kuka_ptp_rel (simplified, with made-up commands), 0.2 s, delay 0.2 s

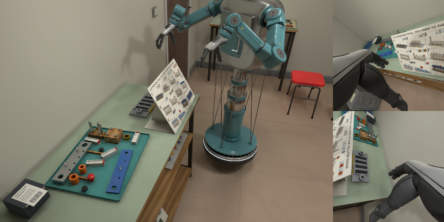R joints 58 32 -41 111 36 -101 46, 515 -179 323, 0 0 -100, 100 0 0, 96, tips 15 -12 123, 21 106 124, 4 106 125. L joints 56 43 -29 114 46 -103 38, 501 268 363, 0 0 -100, -100 0 0, 96, tips 15 12 123, 21 -106 124, 4 -106 125. Torso joints 425. Base. Camera 1282 1225 898, -39 -73 -57, -87 49 -3

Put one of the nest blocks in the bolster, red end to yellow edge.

R: PTP_REL {A1 -0.32, A2 0.52, A3 0.38, A4 0.14, A5 0.30, A6 0.36, A7 -0.21}
L: PTP_REL {A1 0.42, A2 -0.48, A3 -0.44, A4 0.10, A5 -0.32, A6 -0.48, A7 0.33}
SET_base({forward 11.0, left 33.3, turn_left -2.29})
